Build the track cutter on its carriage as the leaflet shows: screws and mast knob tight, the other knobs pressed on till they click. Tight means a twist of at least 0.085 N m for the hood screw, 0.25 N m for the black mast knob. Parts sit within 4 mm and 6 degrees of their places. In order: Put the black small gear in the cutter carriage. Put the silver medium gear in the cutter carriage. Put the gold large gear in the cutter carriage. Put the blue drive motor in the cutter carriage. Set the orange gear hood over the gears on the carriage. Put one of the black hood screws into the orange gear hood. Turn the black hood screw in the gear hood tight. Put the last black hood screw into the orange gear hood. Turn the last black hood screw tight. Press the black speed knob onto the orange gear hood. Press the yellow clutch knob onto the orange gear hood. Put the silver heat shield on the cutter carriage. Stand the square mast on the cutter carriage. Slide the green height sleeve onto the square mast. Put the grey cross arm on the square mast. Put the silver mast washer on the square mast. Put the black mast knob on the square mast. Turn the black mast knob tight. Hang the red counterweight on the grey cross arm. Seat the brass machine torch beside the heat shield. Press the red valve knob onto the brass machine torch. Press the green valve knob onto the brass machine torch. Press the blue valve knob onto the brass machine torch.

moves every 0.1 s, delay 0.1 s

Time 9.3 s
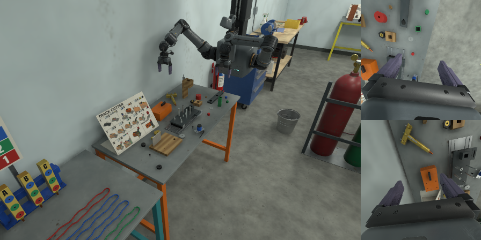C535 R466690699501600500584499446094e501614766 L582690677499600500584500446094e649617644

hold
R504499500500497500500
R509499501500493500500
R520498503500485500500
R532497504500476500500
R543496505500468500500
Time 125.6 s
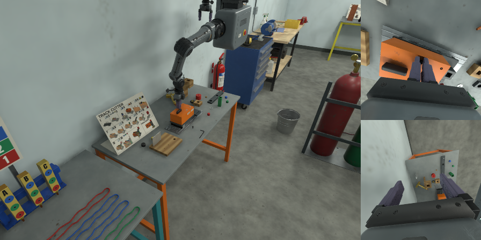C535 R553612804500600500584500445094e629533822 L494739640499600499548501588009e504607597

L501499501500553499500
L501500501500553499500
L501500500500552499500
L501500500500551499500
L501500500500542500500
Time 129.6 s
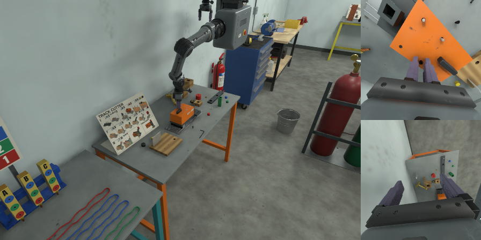C535 R554611804500600500584500445094e629533822 L494739639499600500508500400017e504607597

L500500500501484501500
L500500500500495501500
hold
hold
hold
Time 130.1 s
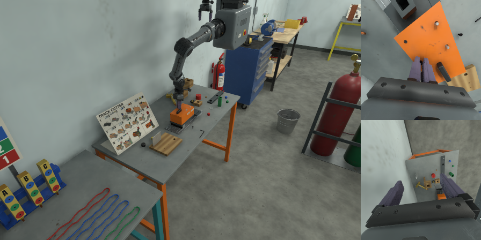C535 R554611804500600500584500445094e629533822 L495739639498600500522500402009e504607597

hold
L500500500500500500497
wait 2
L499500501500512500500
L499500501500525499500
L499500501500538500500
L499501501500548500500
L499500501500553500500
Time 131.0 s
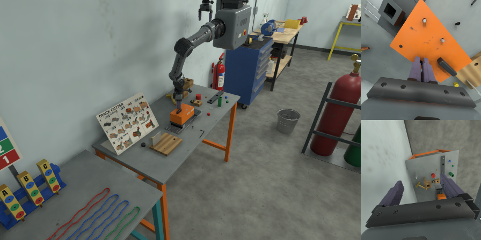C535 R554612804500600500584499445094e629533822 L494739639499600500487500401009e504607597

L499500501500554500500
L499500502500554500500
L500500502500554500500
L500500502500554500500
L500500502500554500500
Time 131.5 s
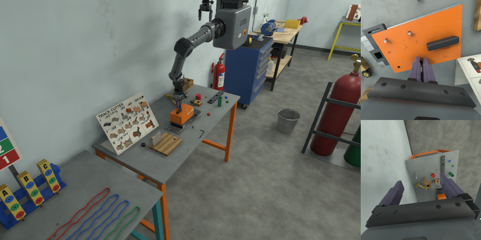C535 R554612804500600500584499445094e629533822 L494739639500600500409500458009e504607597

L501500502500554500500
L501500502500554500500
L501500502500554500500
L501500502500554499500
L501500502500554499500
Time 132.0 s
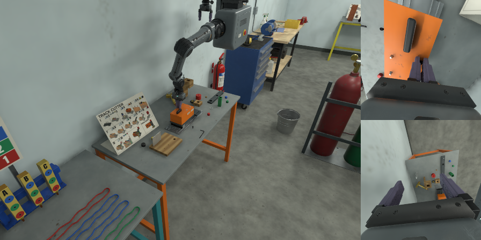C535 R553612804500600500584500445094e629533822 L494740640499600499423500564009e504608597

L501500502500554499500
L501500502500554500500
L502500501500554500500
L502500501500553499500
L502500501500552499500
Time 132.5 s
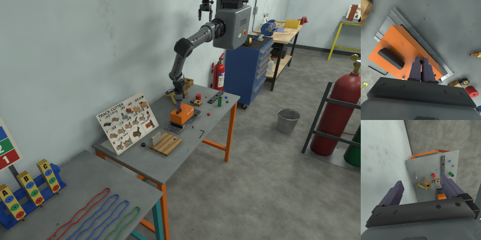C535 R553612804500600500584500445094e629533822 L494740640499600499505501600009e504608597

L501500501500543499500
L501500501500531499508
L501500501500517499500
hold
hold
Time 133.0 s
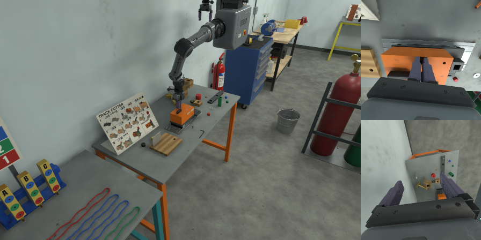C535 R553611804500600500584500445094e629533822 L494740640500600499567501574011e504608597

L500500499500498500500
L500500499500489501500
L500499500500478501500
L500499500501465500500
L500499500501455500500
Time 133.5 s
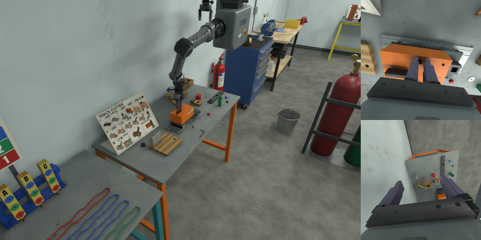C535 R554611804500600500584500445094e629533822 L495739640499600499548501588017e504607597

L500500499500451500500
L500500500500450500500
L501500500500450500500
L501500500500450500500
L500500500501450500500
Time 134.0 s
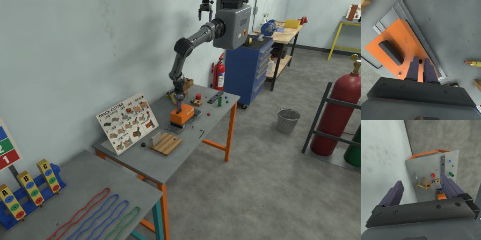C535 R554611804500600500584500445094e629533822 L494739640500600499467501594017e504607597

L500500500501450500500
L500500499500450500500
L500500500500451500500
L500500500500451500500
L500500500500450500500
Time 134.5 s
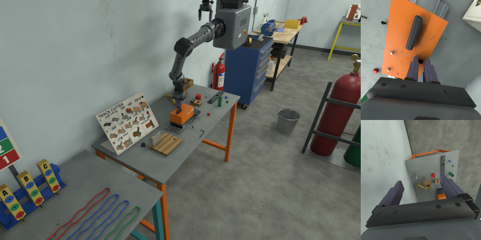C535 R554611804500600500584500445094e629533822 L494739640500600500402500519017e504607597

L500500500500450500500
L500500500500450500500
L500500500501450500500
L500500500501450500500
L500500500500450500500
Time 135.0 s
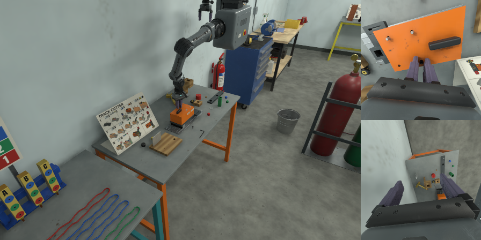C535 R554611804500600500584500445094e629533822 L494739640499600500422500438017e504607597

L500500500500450500500
L500501500500450500500
L499501500500452500500
L499501501500461501500
L499500500500472501483
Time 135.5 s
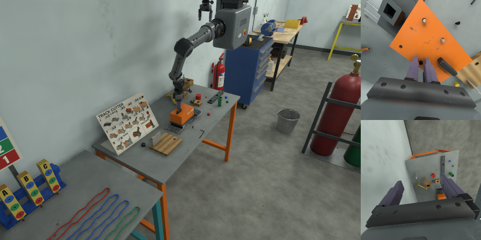C535 R554611804500600500584500445094e629533822 L494740639499600500504500400017e504608597

L500500500501485500500
hold
hold
hold
L500500501500500500500
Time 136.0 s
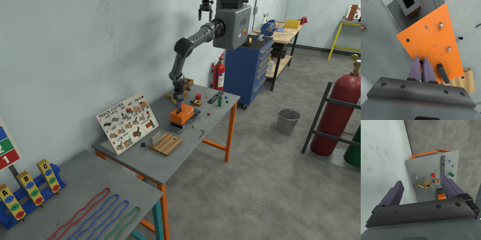C535 R554612804500600500584500445094e629533822 L494740639499600500530501405009e504607597

hold
hold
L500500501500512500500
L500500501500525500500
L500500501500538500500
L500500501500549500500
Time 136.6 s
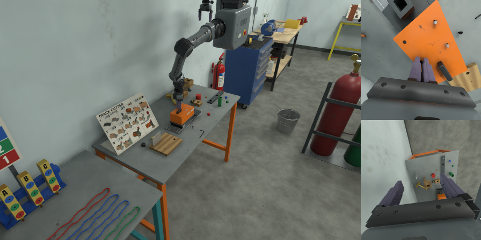C535 R554612804500600500584499445094e629533822 L494740639499600500512500401009e504608597

L500499501499554500500
L500499501499555500500
L500499501500555500500
L500499501500552499500
L500500500500500500500
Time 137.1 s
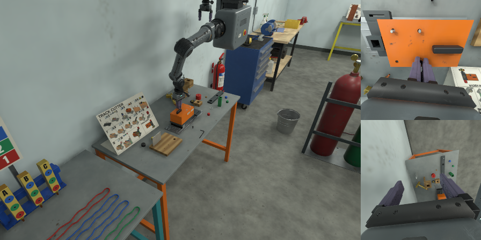C535 R554612804500600500584499445094e629533822 L494740639499600500424499435009e504608597

hold
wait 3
L500500500500500500515
L500500500500500500507
hold
hold
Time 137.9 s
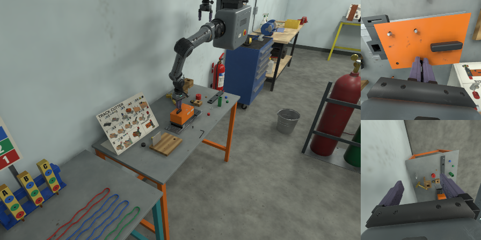C535 R554611804500600500584500445094e629533822 L494740639499600500424499435008e504608597

hold
hold
hold
L500498500
L501495500
L503494502
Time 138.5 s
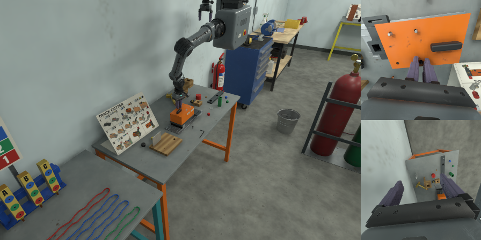C535 R554611804500600500584500445094e629533822 L494739639499600500424499435015e504607597

L506496505500500499500
L507498505
L506500505
hold
hold
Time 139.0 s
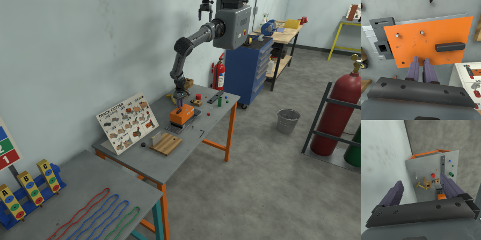C535 R554612804500600500584500445094e629533822 L497738641500600500424500435015e504606597

L500500500
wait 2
L500501500
L499503500
L499504500
L499504500
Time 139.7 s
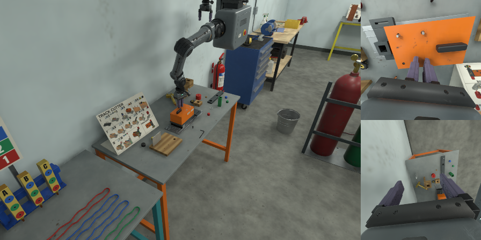C535 R554611804500600500584500445094e629533822 L497738641500600500424500435015e504607597

L499506500
L499508500
L499510500
hold
hold
L499513500501500499500
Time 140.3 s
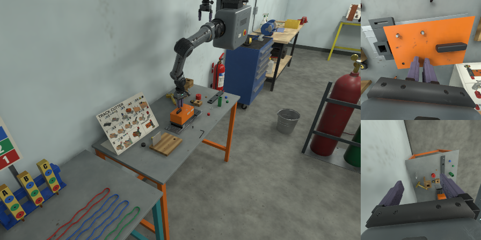C535 R553612804500600500584500445094e629533822 L496738641499600500424499435014e504608597

L500516500
L500517500501504500500
L500517500500510500500
L501517499500516499500
L501517499501520499500
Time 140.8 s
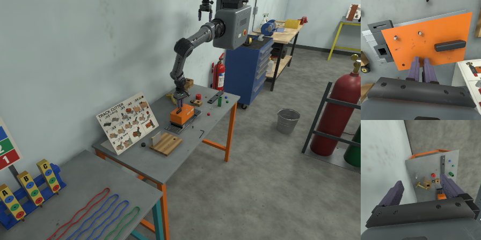C535 R553612804500600500584500445094e629533822 L497738641499600499418499443014e504608597

L501517498501526499500
L501517498501531499500
L501517497501533499500
L501517497501533499500
L500517498500530499500
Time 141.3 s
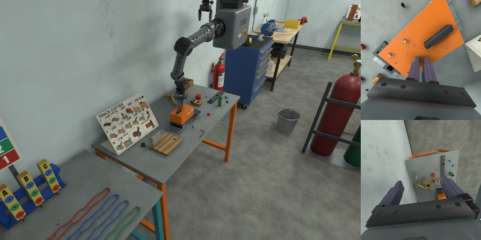C535 R553612804500600500584499445094e629533822 L497738640499600500400499492013e504606597

L500517498500525499500
L500517499500518499500
L500517499500513499500
hold
hold
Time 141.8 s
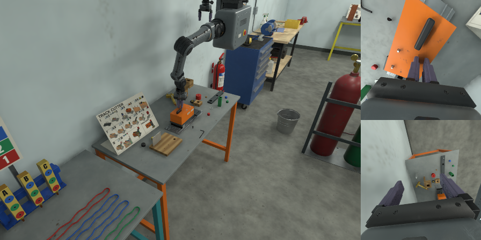C535 R553612804500600500584500445094e629533822 L497738639499600501404499528014e504605597

L500517500499501499500
hold
hold
L500513500
L500508500
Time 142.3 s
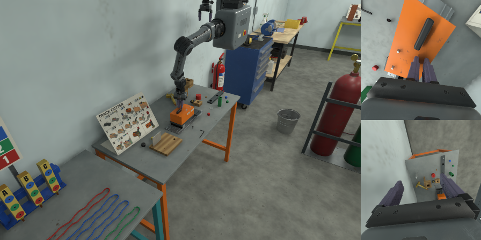C535 R553612804500600500584499445094e629533822 L497738639499600500404499529014e504605597

L500498500
L500487499
L502476497500501499500
L505474493500502499500
L513483487500504499500
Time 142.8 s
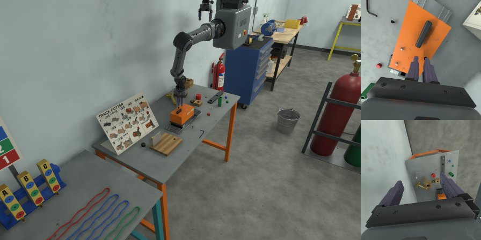C535 R553611804500600500584500445094e629533821 L497731638500600500405500530015e503599597

L520494479500506500508
L527505472500509500500
L532513467500511499500
L534517465500511499500
L532518466500510500500
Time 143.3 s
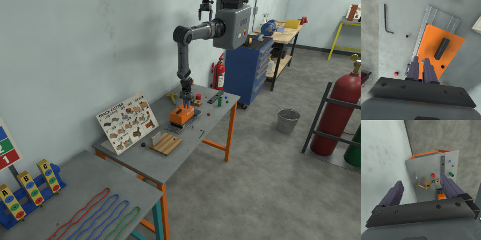C535 R554611804500600500584500445094e629533822 L511732624502600500410502544022e503590598

L526521473500508500500
L520524480500506500500
L512528488500504500500
L506531494
L502530499
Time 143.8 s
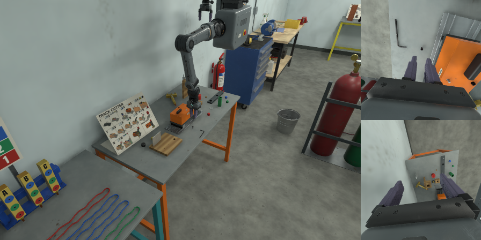C535 R554611804500600500584500445094e629533822 L522745612502600500416502555023e505600596

L500526500500500500500
L499519499
L500512499
L500506500
hold
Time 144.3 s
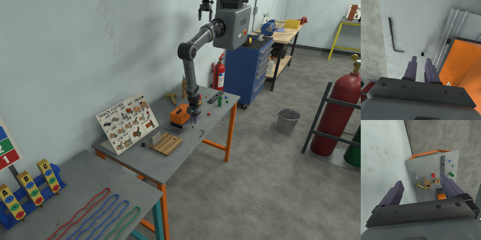C535 R554611804500600500584500445094e629533822 L522756612502600500416502555023e509612595

hold
hold
L500503500
L499507500
L499512500
L497516499500500501500
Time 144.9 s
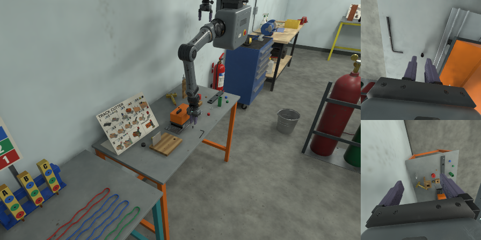C535 R554611804500600500584500445094e629533822 L522758612502600500416502555023e509614595

L498516500
L498513500
L499510499
L500507499
L500504500
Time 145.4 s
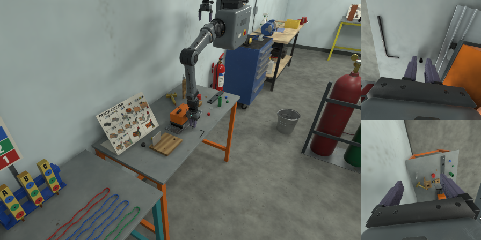C535 R554611804500600500584500445094e629533822 L521766612501600500416501555023e512622595

L499502500
hold
hold
L500500500500500500477
hold
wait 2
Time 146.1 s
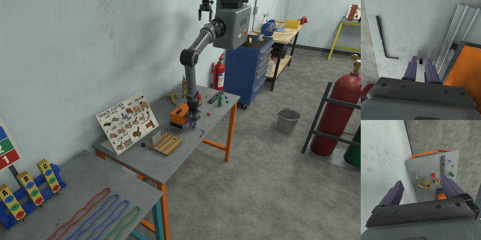C535 R554611804500600500584500445094e629533822 L521766612501600500416501555021e512622595

hold
hold
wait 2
L500496500
L500489500
L500479499
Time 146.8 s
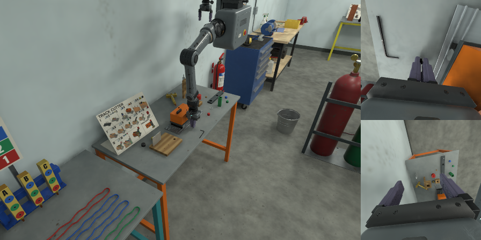C535 R554611804500600500584500445094e629533822 L521765612501600500416501555009e512621595

L500470499
L500462499
L500458500
L499457501501499500500
L498459504501497500500
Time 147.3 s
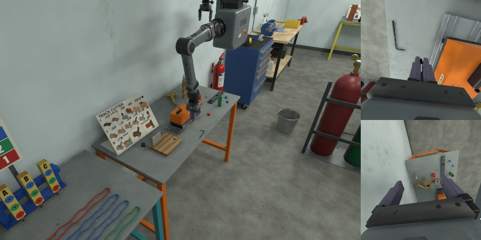C535 R554612804500600500584500445094e629533822 L521745612501600500416501554009e506605595

L495465512500490500500
L490472522500481500500
L484482534500471499500
L481490543500464499500
L478494548500459500500
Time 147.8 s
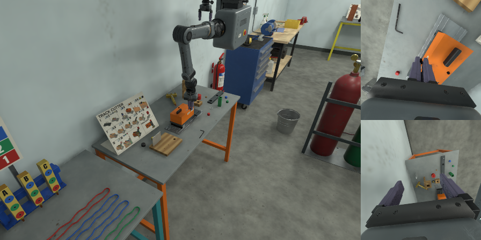C535 R554612804500600500584500445094e629533822 L515730623501600500402501522009e502588599

L477495549500458500500
L478496547500460499500
L481498542500463499500
L485503533499471500500
L490508522499481500500
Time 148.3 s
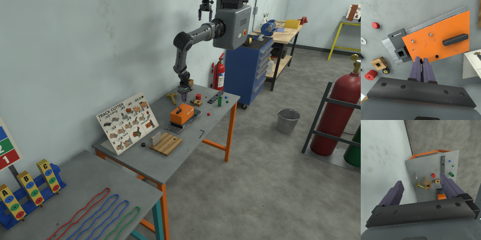C535 R553611804500600500584500445094e629533822 L504728648501600501413502451009e503599597

L495512511500490500500
L498513503
L500510500
L500506500
L500503500
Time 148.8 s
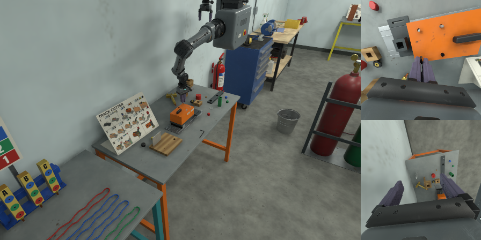C535 R554611804500600500584500445094e629533822 L502734652501600501420501440009e504610598

hold
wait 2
L500501500
L500502499500499500500
L500504499
L500505500
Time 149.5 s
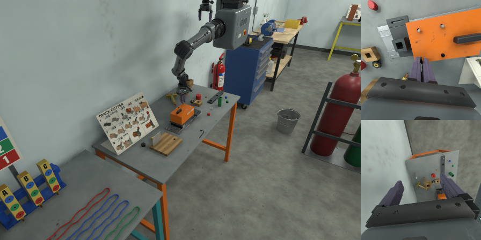C535 R554611804500600500584500445094e629533822 L502735652501600501420501440009e504612598

L500505500
L500505500
L500505499
L501505500
L501505500
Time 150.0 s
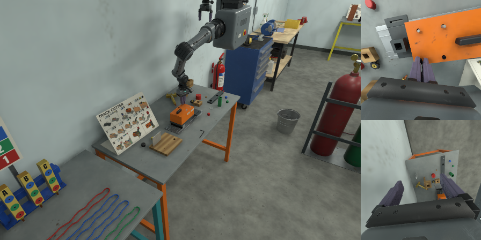C535 R554611804500600500584500445094e629533822 L502737652501600501420501440009e504614598

L500505500
L501503500
L501500500
hold
hold
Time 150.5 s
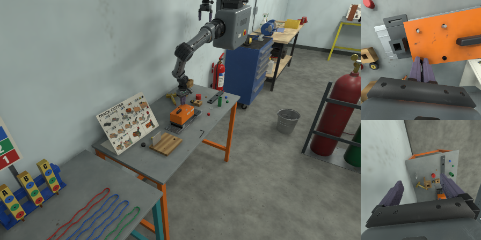C535 R553612804500600500584500445094e629533822 L502738652501600501420501440009e504615598

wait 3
L501500500500511500507
L501500500500523500500
L501500500500535500500
L501500500500545500500
L501500500500550500500
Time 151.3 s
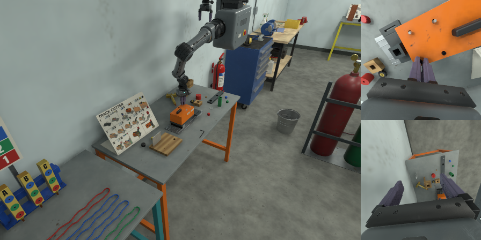C535 R553611804500600500584500445094e629533822 L502738652501600501403501476009e504615598

L501500500500551500500
L501500500501550500500
L501500500501550500500
L501500500500551500500
L501500500500551500500
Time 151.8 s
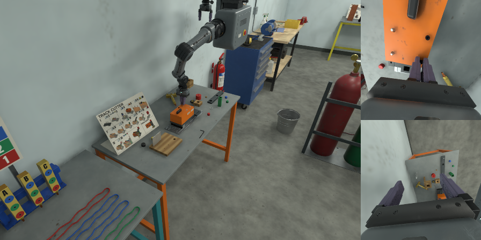C535 R553611804500600500584500445094e629533822 L502739652501600501424500565009e504614598

L501500500500550500500
L501500500500550500500
L501500500500551500500
L501500500500551499500
L500500500500550499500
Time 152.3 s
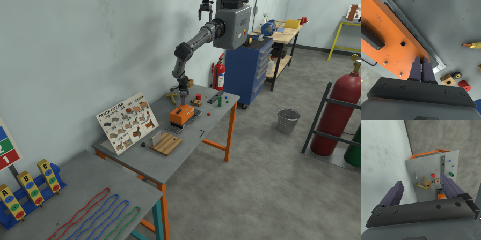C535 R553611804500600500584500445094e629533822 L502739653501600500501500600009e504615598

L500500500501550500500
L500500500501550500500
L500500500500550500500
L500500500500550500500
L500500500501550500500
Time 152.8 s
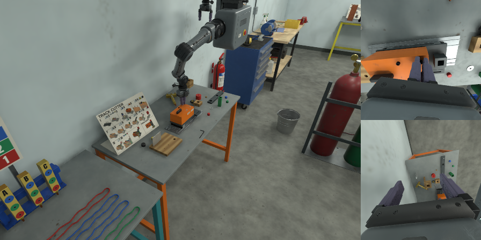C535 R554611804500600500584500445094e629533822 L503739652501600499582500557009e504615598

L500500500501549500500
L500500501500548500500
L500500501500540500500
L501500501501529500514
L501500501501515500509
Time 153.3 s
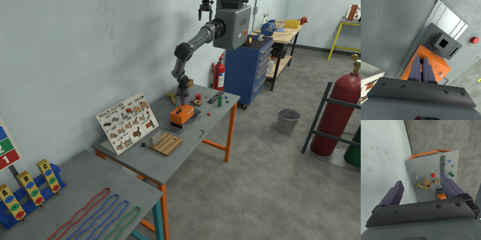C535 R554612804500600500584500445094e629533822 L503739652500600499596500473009e504615598

hold
hold
L500500500500498500500
L499500499500489500500
L499500500500477500500
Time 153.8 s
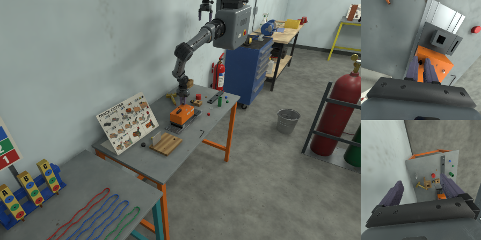C535 R554611804500600500584500445094e629533822 L503739652500600500593500463018e504614598

L499500500499463500500
L500500500499452500500
L500500499500448500500
L500499499500447500500
L500500499500447500500
